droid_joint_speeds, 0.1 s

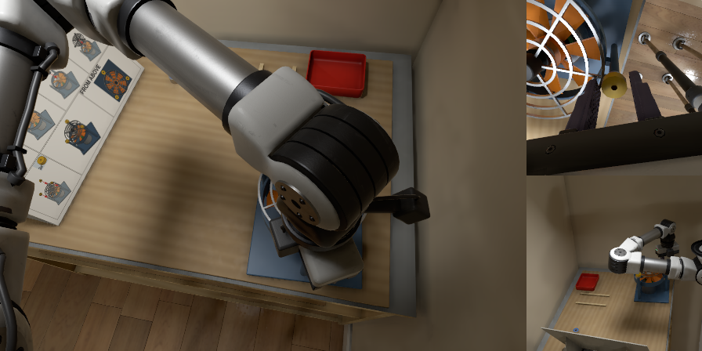R joints -5 98 82 139 79 89 -62, 374 -286 189, 0 0 -100, -95 -32 0, 35. Torso joints 676. Base. Camera 274 -255 605, 44 7 -90, 2 -100 -6

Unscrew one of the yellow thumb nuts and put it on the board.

[0.04, -0.14, -0.05, -0.01, 0.05, 0.15, 2.12, 0.68, 0.000, 0.000, 0.000, 0.00]
